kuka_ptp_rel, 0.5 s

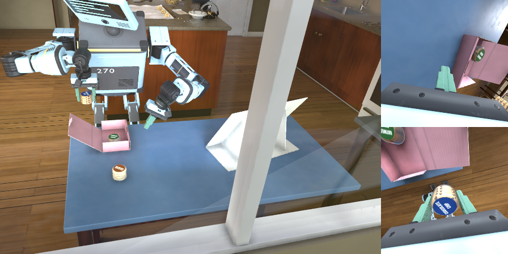R joints 125 38 -79 117 104 -102 80, 418 -146 155, -11 0 -99, 0 -100 0, 58. L joints 93 35 -53 95 86 -86 51, 553 122 67, 0 -50 -86, 0 -86 50, 0. Torso joints 329. Base. Camera 1836 -43 882, -81 24 -53, 23 97 8

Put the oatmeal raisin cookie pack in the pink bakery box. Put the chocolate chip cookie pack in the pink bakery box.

R: PTP_REL {A1 0.24, A2 -13.87, A3 -4.06, A4 -16.66, A5 -4.03, A6 2.58, A7 -3.64}
R: GRIP(55.6)
L: GRIP(1.6)
